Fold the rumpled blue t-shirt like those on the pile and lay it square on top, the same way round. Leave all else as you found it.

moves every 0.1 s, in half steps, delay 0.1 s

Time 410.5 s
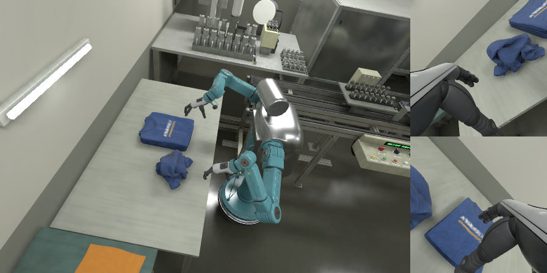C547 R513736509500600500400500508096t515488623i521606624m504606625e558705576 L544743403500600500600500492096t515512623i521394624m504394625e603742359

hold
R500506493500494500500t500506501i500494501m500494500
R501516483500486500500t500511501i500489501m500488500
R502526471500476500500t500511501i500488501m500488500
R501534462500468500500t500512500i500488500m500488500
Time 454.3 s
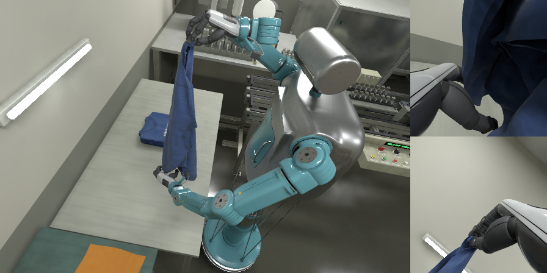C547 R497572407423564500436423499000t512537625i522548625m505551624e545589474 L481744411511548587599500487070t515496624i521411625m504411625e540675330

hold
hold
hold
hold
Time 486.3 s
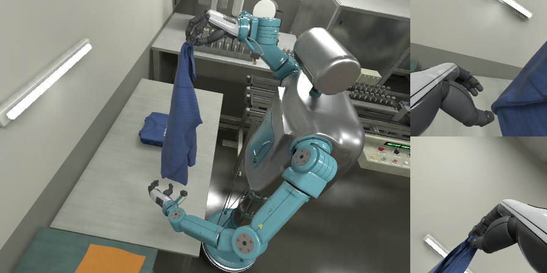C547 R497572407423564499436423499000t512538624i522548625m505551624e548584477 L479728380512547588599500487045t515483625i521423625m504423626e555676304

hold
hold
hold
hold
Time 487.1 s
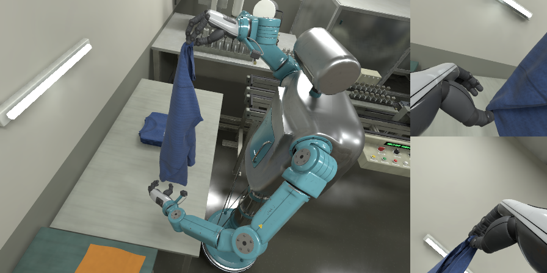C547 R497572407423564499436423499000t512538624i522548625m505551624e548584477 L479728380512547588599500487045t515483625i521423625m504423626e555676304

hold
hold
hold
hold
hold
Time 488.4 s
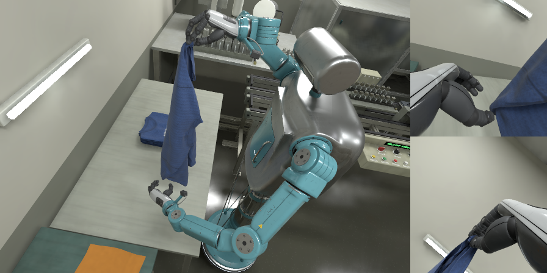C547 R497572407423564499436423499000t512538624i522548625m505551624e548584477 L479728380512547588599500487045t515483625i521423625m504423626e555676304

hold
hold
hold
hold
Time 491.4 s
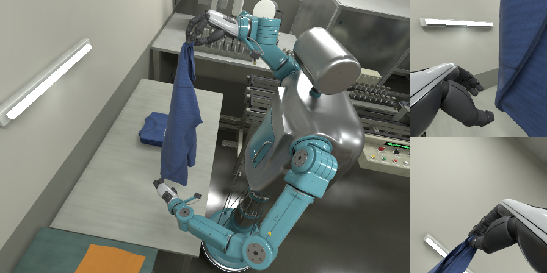C547 R497572407423564499436423499000t512538624i522548625m505551624e548584477 L484724377494572569583543463045t515483625i521423625m504423626e564677297

L512492500482512529500
L513492502482512529500e511498491
L512490500483510531500e514498492
L513492499483510531500
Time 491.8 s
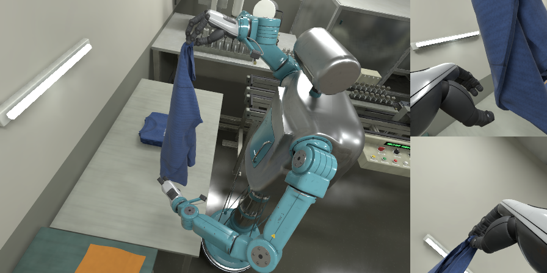C547 R497572407423564499436423499000t512538624i522548625m505551624e548584477 L486723376482578560568554450045t515483625i521423625m504423626e566677296

L514492501483512531500
L513492502483512531500
L512492500483512531500
L512492500485512530500
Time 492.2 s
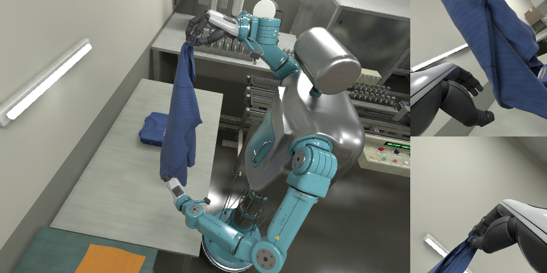C547 R497572407423564499436423499000t512538624i522548625m505551624e548584477 L488721376469579552550561438045t515483625i521423625m504423626e571678295

L513494502485510530500
L513494502483510531500
L513494502482512529500
L513492502482512529500
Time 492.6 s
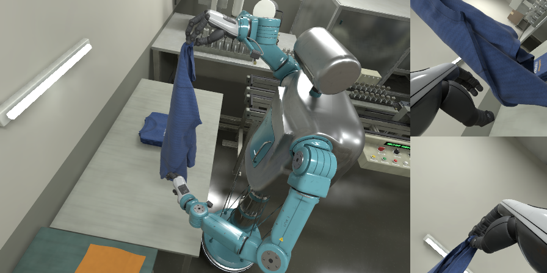C547 R497572407423564499436423499000t512538624i522548625m505551624e548584477 L490719376455577546531562428045t515483625i521423625m504423626e575680296

L511494503483510531500
L512494505483510531500e514506501
L513494506483512531500e512504500
L511494507483512531500
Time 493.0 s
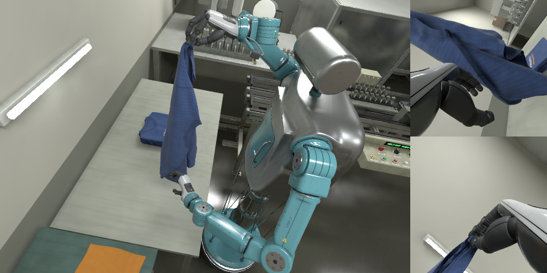C547 R497572407423564499436423499000t512538624i522548625m505551624e548584477 L492718376442570541511556418045t515483625i521423625m504423626e578681296

L512494509483510531500
L513494511483510531500
L513496511483512531500
L512494512483512531500
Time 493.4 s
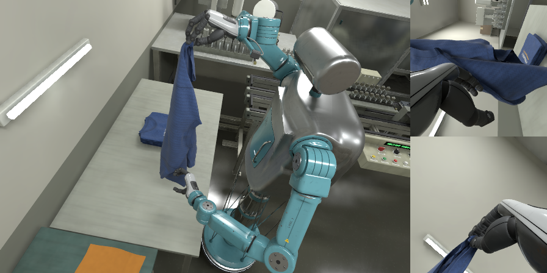C547 R497572407423564499436423499000t512538624i522548625m505551624e548584477 L495716378430560537493546412045t515483625i521423625m504423626e582683297

L511494514482510529500
L511496514482510529500
L511496514483512531500
L511496514483512531500
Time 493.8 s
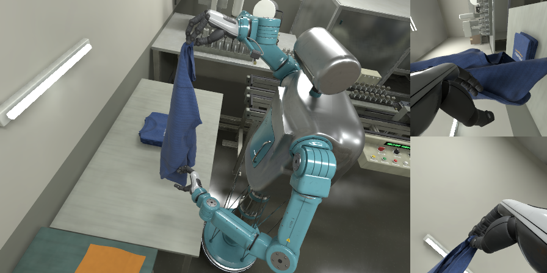C547 R497572407423564499436423499000t512538624i522548625m505551624e548584477 L496715381420548536477531408045t515483625i521423625m504423626e584684299

L512494516483510531500
L512494516483510531500
L509496515484510528500
L508498514486510524500
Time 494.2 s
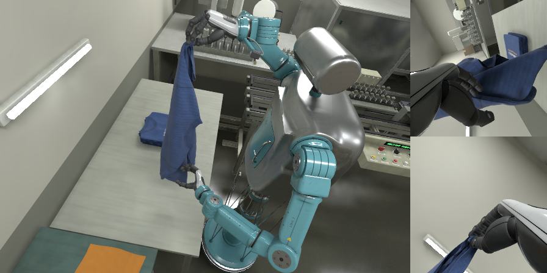C547 R497572407423564499436423499000t512538624i522548625m505551624e548584477 L499713384414534538464513407045t515483625i521423625m504423626e586686300

L506496510489508521500
L504496507492504514500e496498498
L503498505497502506500
hold
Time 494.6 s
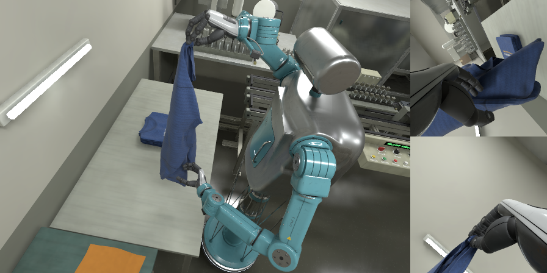C547 R497572407423564499436423499000t512538624i522548625m505551624e548584477 L500712386412525540459501409045t515483625i521423625m504423626e586686300

hold
hold
L499506510
L498512520
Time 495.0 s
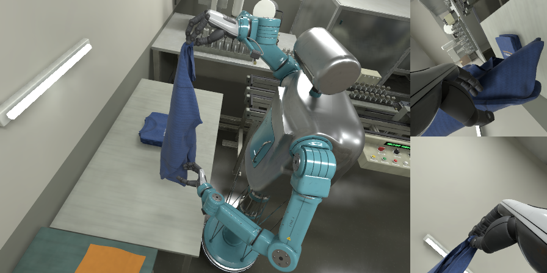C547 R497572407423564499436423499000t512538624i522548625m505551624e548584477 L500712386412525540459501409045t515483625i521423625m504423626e585686301

L492516526
L486518527
L483516522
L479512515
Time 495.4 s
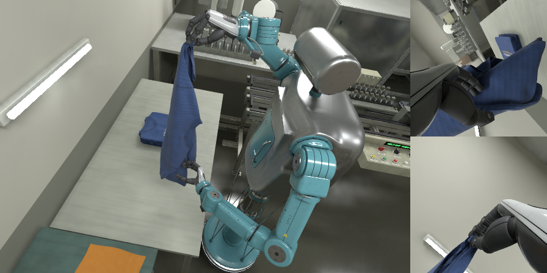C547 R497572407423564499436423499000t512538624i522548625m505551624e548584477 L498715392412525540459501409045t515483625i521423625m504423626e583689307

L472510507
L465506507
L461506505
L459508506
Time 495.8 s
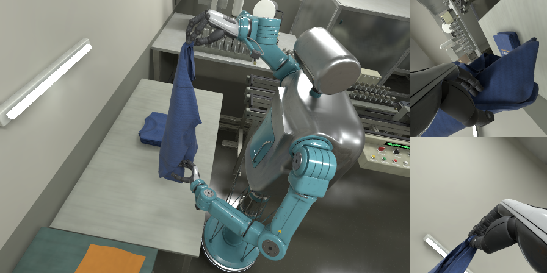C547 R497572407423564499436423499000t512538624i522548625m505551624e548584477 L491717394412525540459501409045t515483625i521423625m504423626e578690311

L463510504
L467514503
L470518501
L472522500
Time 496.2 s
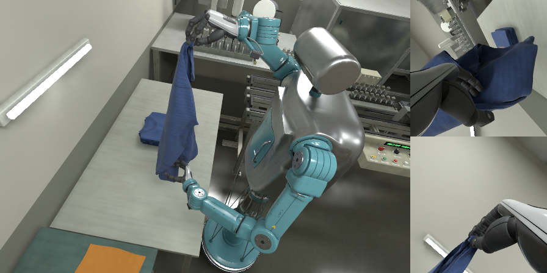C547 R497572407423564499436423499000t512538624i522548625m505551624e548584477 L483720395412525540459501409045t515483625i521423625m504423626e573692317

L478526502
L479526501
L485520502
L491516501
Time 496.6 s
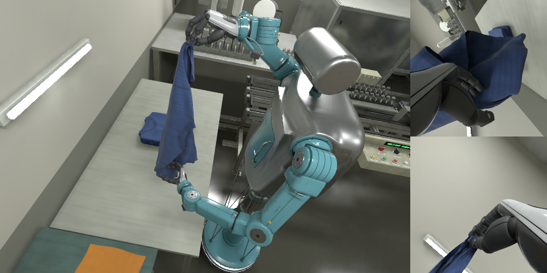C547 R497572407423564499436423499000t512538624i522548625m505551624e548584477 L479725395412525540459501409045t515483625i521423625m504423626e571692322

hold
hold
L500500500
hold
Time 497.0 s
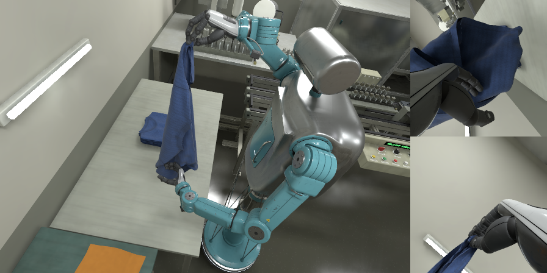C547 R497572407423564499436423499000t512538624i522548625m505551624e548584477 L478726395412525540459501409045t515483625i521423625m504423626e570693323

hold
hold
hold
hold
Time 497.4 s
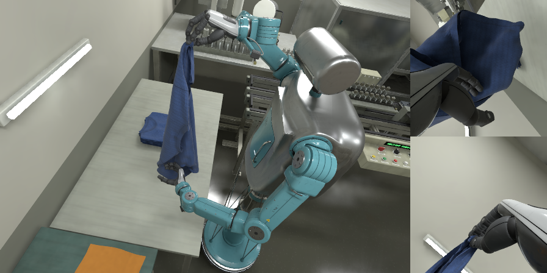C547 R497572407423564499436423499000t512538624i522548625m505551624e548584477 L478726395412525540459501409045t515483625i521423625m504423626e570693323

hold
hold
hold
hold
